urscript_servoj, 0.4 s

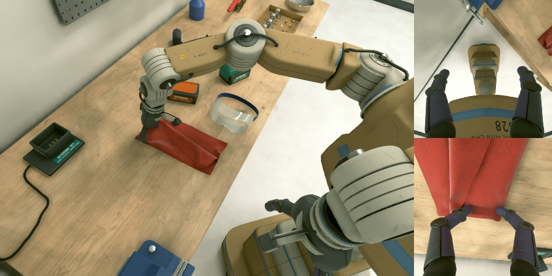R joints 96 34 -115 46 -70 8 55, 525 -470 17, 14 -14 -98, 64 77 -2, 44, tips 0 -29 146, 0 32 146. L joints 147 -14 -117 75 -63 62 -89, 347 5 277, 0 0 -100, 0 -100 0, 126, tips 0 75 146, 0 -74 147. Torso joints 509. Camera 536 38 709, -22 -52 -82, -96 27 9
servoj([1.6781, 0.5887, -2.0135, 0.8098, -1.2283, 0.1476, 0.9604]) # right
rq_move(166) # right
set_thumb([0.000, -0.029, 0.146]) # right
set_index([0.000, 0.032, 0.146]) # right
servoj([2.5589, -0.2393, -2.0359, 1.3144, -1.1019, 1.0811, -1.5510]) # left
rq_move(0) # left
set_thumb([0.000, 0.075, 0.146]) # left
set_index([0.000, -0.074, 0.147]) # left
set_torso([0.509])

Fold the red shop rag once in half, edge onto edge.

servoj([1.6774, 0.6138, -2.0072, 0.8372, -1.2251, 0.1369, 0.9617]) # right
rq_move(122) # right
set_thumb([0.000, -0.038, 0.146]) # right
set_index([0.000, 0.047, 0.146]) # right
servoj([2.5592, -0.2405, -2.0373, 1.3124, -1.1016, 1.0826, -1.5520]) # left
